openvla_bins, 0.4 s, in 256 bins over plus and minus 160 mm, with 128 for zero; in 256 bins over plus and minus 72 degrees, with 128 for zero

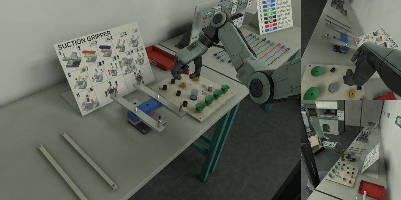R 145 -90 1009, -9 78 62, -95 11 -28, 21, tips 22 27 129, 23 83 131, 8 52 90, -13 49 80. Base. Camera 669, 6 -78 -62

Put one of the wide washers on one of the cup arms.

179 131 165 127 139 138 42 128 129 128 128 129 128 128 128 128 128 127 128 128 128 128
